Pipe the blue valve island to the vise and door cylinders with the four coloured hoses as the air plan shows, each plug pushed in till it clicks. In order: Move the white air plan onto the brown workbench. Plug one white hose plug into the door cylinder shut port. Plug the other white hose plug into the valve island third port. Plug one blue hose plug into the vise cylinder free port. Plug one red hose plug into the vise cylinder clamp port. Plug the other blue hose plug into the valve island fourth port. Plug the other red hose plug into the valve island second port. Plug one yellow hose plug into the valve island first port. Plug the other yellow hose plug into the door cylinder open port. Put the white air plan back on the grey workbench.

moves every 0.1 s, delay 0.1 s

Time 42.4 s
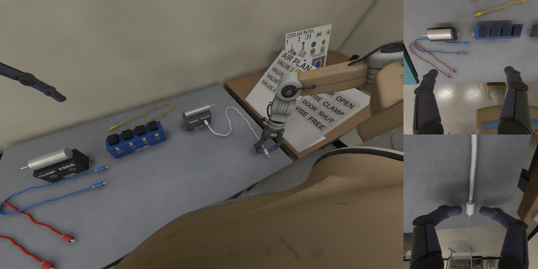C554 R578643328497597476596510525030t500477630i500523630e607540323 L403547305497600504593501537126t500575646i500426647e416484249 E474554

R500503498
R500500499
hold
hold
Rt500505500i500495500
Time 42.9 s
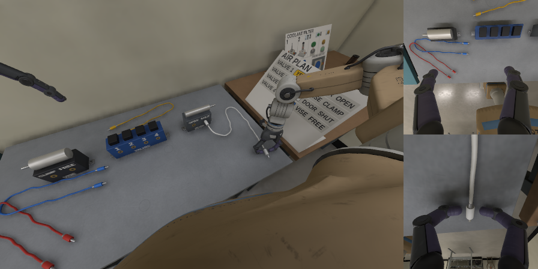C554 R578644328496597476596510525029t500477630i500523630e607542323 L403547305497600504593501537126t500575646i500426647e416485249 E474554

hold
hold
Rt500502500i500496500
Rt500502500i500496500
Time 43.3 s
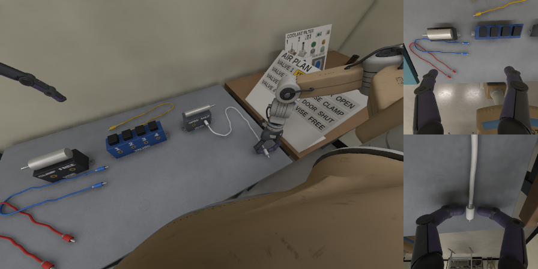C554 R578644328496597477596510525019t500482630i500517630e607542323 L403548305497600504593501537126t500575646i500426647e416485249 E474554

Rt500502500i500496500
Rt500503500i500496500
Rt500504500i500496500
Ri500496500
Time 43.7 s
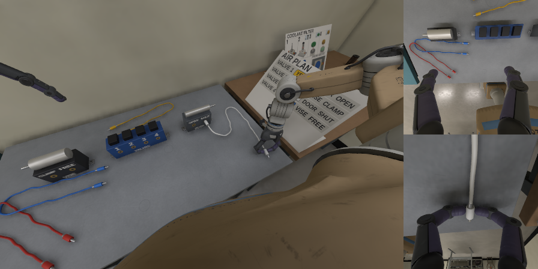C554 R578644328496597477596510525012t500484630i500514630e607542323 L403548305497600504593501537126t500575646i500426647e416485249 E474554

Rt500501499i500496498
Rt500508495i500486491
Rt500514490i500477483
Rt500516489i500476482
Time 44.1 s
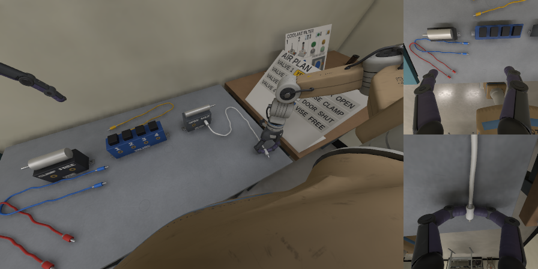C554 R578644328496597477596510525009t500486629i500511629e607542323 L403547305497600504593501537126t500575646i500426647e416485249 E474554

Rt500517489i500476483
Rt500516490i500476484
hold
Ri500475483
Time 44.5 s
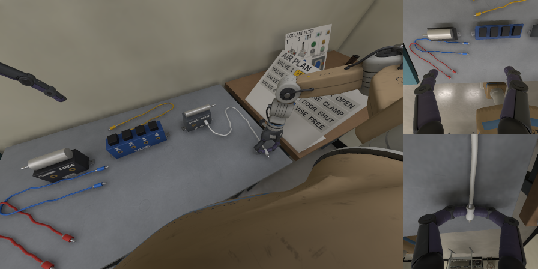C554 R578644328496597477596510525008t500487629i500511629e607542323 L403548305497600504593501537126t500575646i500426647e416485249 E474554

hold
R499494499
R499489499
R500484498
R500480498
